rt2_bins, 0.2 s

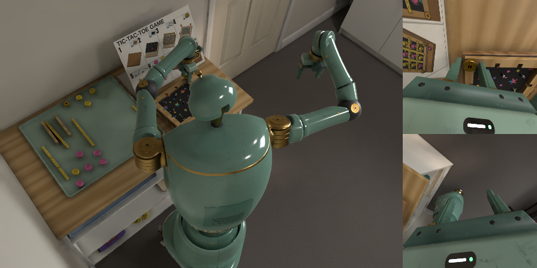R 405 -510 203, 0 0 -100, -17 -99 0, 75. L 620 -4 57, -1 1 -100, -94 -34 1, 39. Base. Camera -499 257 1386, 50 -17 -85, -23 -97 5

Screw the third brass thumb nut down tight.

0 128 128 128 128 128 128 81 128 128 128 128 128 128 173 128 128 128
